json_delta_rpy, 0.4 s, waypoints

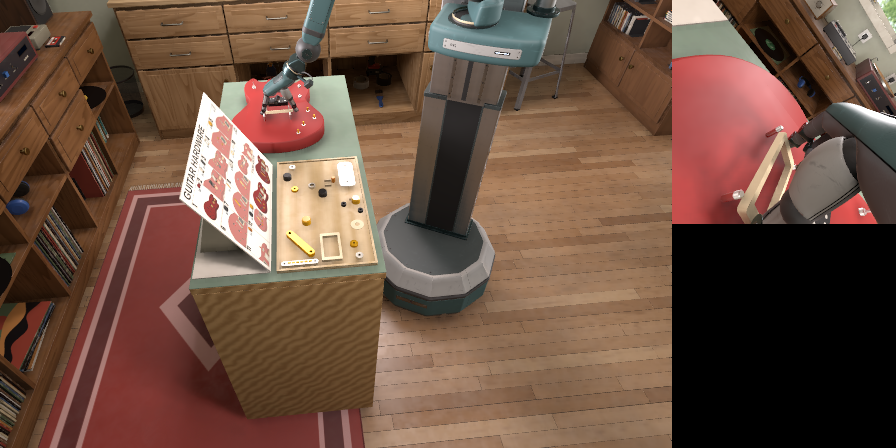R 271 -548 926, -11 -7 -99, 51 -86 0, 69, tips 15 -12 123, 15 101 125, 6 44 74. Base. Camera 1381 177 1728, -63 -30 -72, -41 91 -2

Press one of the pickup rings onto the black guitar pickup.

{"arm": {"grip": 0.50, "thumb": {"thumb_x": 0.0, "thumb_y": 9.9, "thumb_z": 1.5}, "index": {"index_x": 0.0, "index_y": -3.0, "index_z": 0.0}, "middle": {"middle_x": 0.0, "middle_y": 0.0, "middle_z": 0.1}}}
